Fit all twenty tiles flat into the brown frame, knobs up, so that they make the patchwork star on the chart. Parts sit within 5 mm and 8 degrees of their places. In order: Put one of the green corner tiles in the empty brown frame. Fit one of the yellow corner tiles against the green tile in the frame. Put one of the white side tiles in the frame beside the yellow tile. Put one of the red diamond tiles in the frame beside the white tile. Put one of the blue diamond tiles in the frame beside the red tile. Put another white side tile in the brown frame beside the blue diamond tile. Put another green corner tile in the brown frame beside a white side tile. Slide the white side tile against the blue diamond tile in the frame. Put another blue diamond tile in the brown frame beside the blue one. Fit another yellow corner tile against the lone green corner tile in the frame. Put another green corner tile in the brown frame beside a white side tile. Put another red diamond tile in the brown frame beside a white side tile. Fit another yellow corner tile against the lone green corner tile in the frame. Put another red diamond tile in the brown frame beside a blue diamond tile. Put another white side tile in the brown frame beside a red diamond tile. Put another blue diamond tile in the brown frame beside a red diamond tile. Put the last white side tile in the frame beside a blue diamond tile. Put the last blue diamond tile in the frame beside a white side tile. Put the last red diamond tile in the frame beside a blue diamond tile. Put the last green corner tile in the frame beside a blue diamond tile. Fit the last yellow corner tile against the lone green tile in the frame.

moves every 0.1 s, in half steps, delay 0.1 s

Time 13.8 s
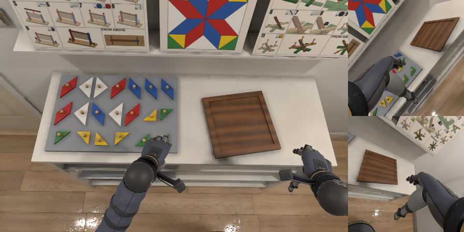C566 R595689293500600500534500594096t515488623i521606624m504606625r487607622l472604602e665645249 L495709303500600500466500406096t515512623i521394624m504394625r487393622l472396602e454710227

hold
B500500502
B500500509
B500500518
B500500527
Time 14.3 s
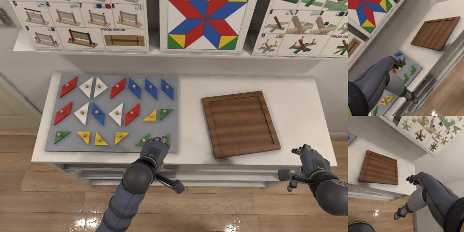C566 R593689293500600500532500595096t515488623i521606624m504606625r487607622l472604602e664645250 L493709302500600500468500405096t515512623i521394624m504394625r487393622l472396602e454710226

L497500497 B500500535
R497500500 B500500543
L499500498 B500500550
B500500556
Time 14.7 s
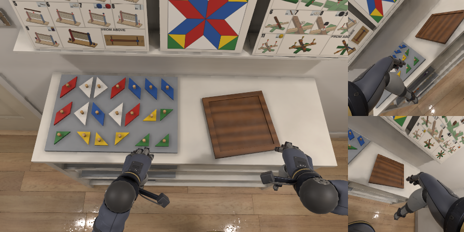C566 R580689294500600500521500598096t515488623i521606624m504606625r487607622l472604602e657645259 L479709291500600500479500402096t515512623i521394624m504394625r487393622l472396602e450710213

B500500562
B500500567
R499498498 L499500498 B500500572
B500500575
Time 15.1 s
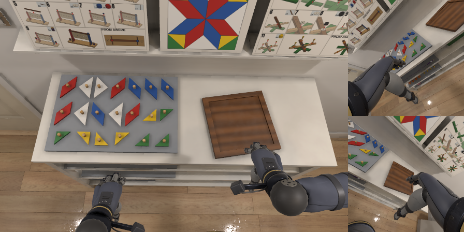C566 R558689292500600500501500600096t515488623i521606624m504606625r487607622l472604602e641645272 L460709269500600500498500400096t515512623i521394624m504394625r487393622l472396602e447710188

B500500578
B500500579
B500500580
B500500580
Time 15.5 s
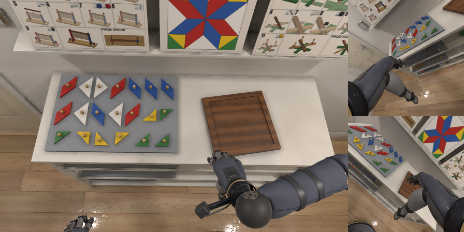C566 R532689284500600500477500597096t515488623i521606624m504606625r487607622l472604602e618645285 L443709238500600500523500403096t515512623i521394624m504394625r487393622l472396602e450711156

B500500579
B500500576
B500500573
B500500569
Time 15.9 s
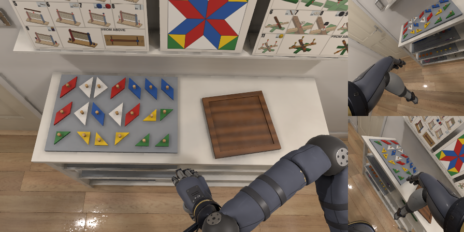C566 R510689270500600500455500589096t515488623i521606624m504606625r487607622l472604602e592645291 L434709204500600500545500411096t515512623i521394624m504394625r487393622l472396602e460711126

B500500564
B500500558
B500500552
L501498502 B500500545
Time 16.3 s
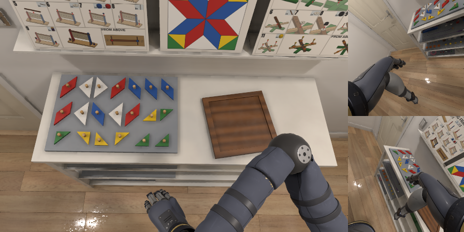C566 R494689255500600500438500579096t515488623i521606624m504606625r487607622l472604602e570645292 L432709176500600500562500421096t515512623i521394624m504394625r487393622l472396602e474711104

B500500537
B500500529
R503500503 L500500503 B500500521
B500500512
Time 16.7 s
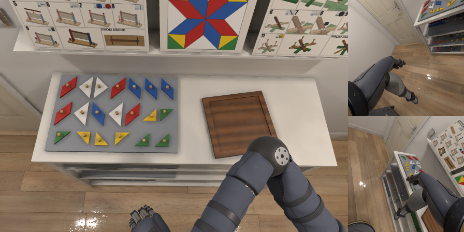C566 R487689246500600500430500572096t515488623i521606624m504606625r487607622l472604602e558645290 L434709160500600500570500428096t515512623i521394624m504394625r487393622l472396602e484710092

L501500504 B501500504
B508500500
B520500499
B533500499
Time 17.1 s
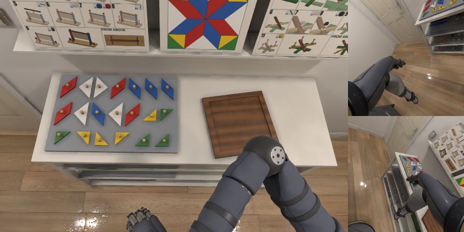C566 R486689246500600500429500571096t515488623i521606624m504606625r487607622l472604602e554645291 L433709160500600500571500429096t515512623i521394624m504394625r487393622l472396602e485710091

B543500499
B551500499
R498502504 B558500499
B562500499
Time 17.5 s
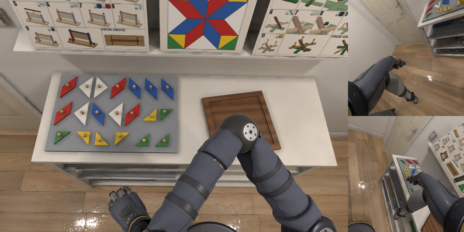C566 R471689261500600500430500571096t515488623i521606624m504606625r487607622l472604602e542645304 L418709175500600500570500429096t515512623i521394624m504394625r487393622l472396602e472710104

B563500499
L498500501 B561500499
B557500499
B550500499
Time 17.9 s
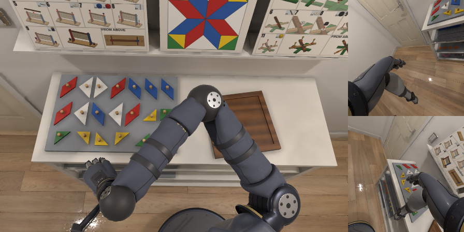C566 R451689281500600500430500571096t515488623i521606624m504606625r487607622l472604602e523645323 L398710195500600500570500429096t515512623i521394624m504394625r487393622l472396602e452710123

B541500500
B531500500
B519500500
B507500499
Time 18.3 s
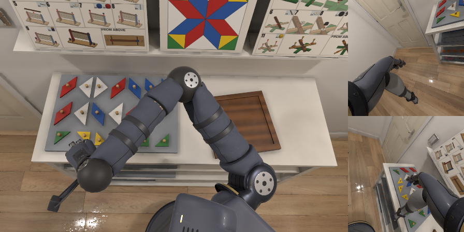C566 R439689293500600500430500571096t515488623i521606624m504606625r487607622l472604602e510645337 L387710208500600500570500429096t515512623i521394624m504394625r487393622l472396602e439710137

B501500496
B499500490
B499500482
B500500474
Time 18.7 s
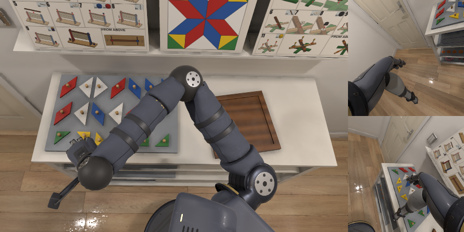C566 R441689295500600500431500573096t515488623i521606624m504606625r487607622l472604602e510645338 L386709210500600500569500427096t515512623i521394624m504394625r487393622l472396602e436710140

B501500468
L500500503 B500500462
L501498502 B500500455
R503498500 L503498500 B500500449
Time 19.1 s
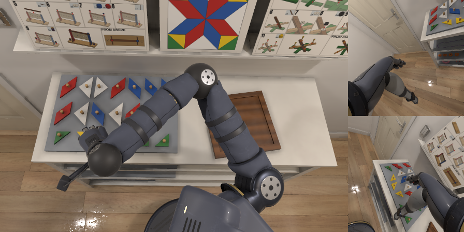C566 R448689304500600500439500579096t515488623i521606624m504606625r487607622l472604602e520645340 L384709226500600500561500420096t515512623i521394624m504394625r487393622l472396602e428710149

R503500503 B500500444
B500500439
L501500502 B500500435
B500500431
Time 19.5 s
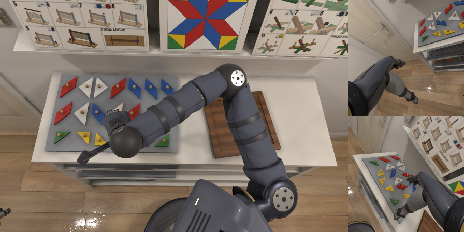C566 R462689318500600500455500589096t515488623i521606624m504606625r487607622l472604602e539645340 L386709253500600500545500411096t515512623i521394624m504394625r487393622l472396602e415710168

B500500427
L501498502 B500500424
B500500421
B500500419
